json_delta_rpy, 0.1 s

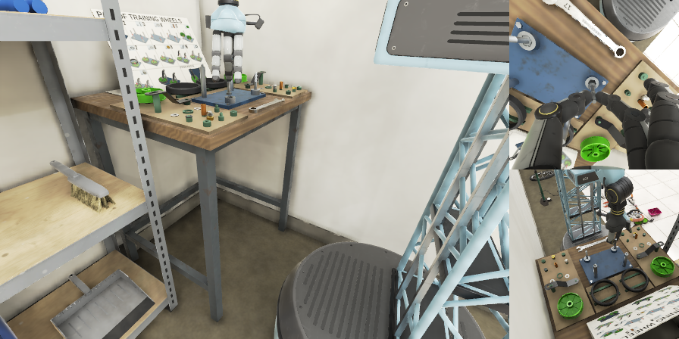R 601 -90 903, -3 5 -100, -50 86 6, 3, tips 0 -15 175, 30 95 177, 0 12 178, -30 103 173. Base. Camera 146 586 1012, 40 -78 -49, -88 -48 3

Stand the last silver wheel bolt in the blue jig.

{"arm": {"position": {"x": 0.3, "y": -0.3, "z": -0.3}, "grip": 0.00}}
